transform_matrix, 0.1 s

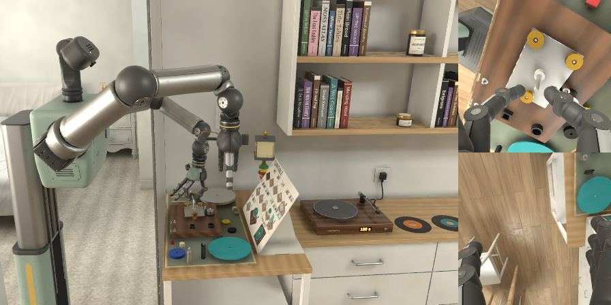R 571 -198 453, 0 0 -100, 0 100 0, 126, tips 0 -75 145, 23 74 147, 0 74 147, -23 74 147. L 439 369 122, -13 -7 -99, 87 47 -15, 23, tips 0 21 145, 23 -102 129, 0 -19 146, -23 -101 131. Base. Camera 519 -1475 954, 4 95 -32, 100 -3 2
right matrix: -1.000 0.001 -0.002 0.571 0.001 1.000 -0.002 -0.198 0.002 -0.002 -1.000 0.453; gripper: 0.126; thumb: 0.000 -0.075 0.145; index: 0.023 0.074 0.147; middle: 0.000 0.074 0.147; ring: -0.023 0.074 0.147
left matrix: -0.478 0.869 -0.128 0.439 0.878 0.473 -0.072 0.369 -0.002 -0.147 -0.989 0.122; gripper: 0.023; thumb: 0.000 0.021 0.145; index: 0.023 -0.102 0.129; middle: 0.000 -0.019 0.146; ring: -0.023 -0.101 0.131
base: 0.000 0.000 0.000

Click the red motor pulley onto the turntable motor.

right matrix: -1.000 0.001 -0.002 0.571 0.001 1.000 -0.001 -0.198 0.002 -0.001 -1.000 0.453
left matrix: -0.478 0.869 -0.128 0.437 0.878 0.473 -0.072 0.364 -0.002 -0.147 -0.989 0.131; gripper: 0.021; thumb: 0.000 0.020 0.145; index: 0.023 -0.103 0.129; middle: 0.000 -0.017 0.146; ring: -0.023 -0.103 0.129
